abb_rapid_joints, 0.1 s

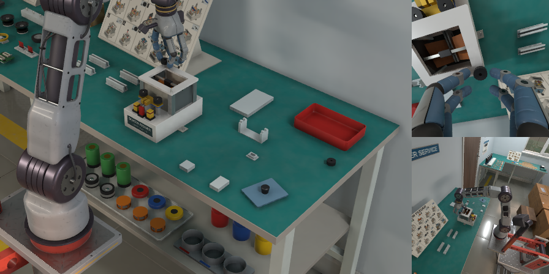R joints -10 13 95 -2 67 -65, 832 84 154, 7 -2 -100, 24 97 0, 34, tips 19 -25 147, 18 25 147, -18 25 146, -18 -25 147. Torso joints 156. Base. Camera -389 -1053 1100, 62 51 -59, 64 -76 2
MoveAbsJ [-10.0,13.5,95.5,-1.8,67.5,-65.5], vmax, fine, tool0;
g_MoveTo 33.8;
Set_thumb [18.8,-25.0,146.9];
Set_index [18.4,24.8,146.8];
Set_middle [-18.4,24.8,146.4];
Set_ring [-18.4,-24.8,146.6];
Set_torso [155.5];
Set_base [0.0,0.0,0.0];

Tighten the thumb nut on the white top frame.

MoveAbsJ [-10.0,13.5,95.4,-0.7,67.2,-76.4], vmax, fine, tool0;
g_MoveTo 33.7;
Set_thumb [18.8,-25.6,146.4];
Set_index [18.4,24.7,146.9];
Set_middle [-18.4,24.9,146.4];
Set_ring [-18.4,-24.9,146.5];
Set_base [0.0,0.1,0.0];
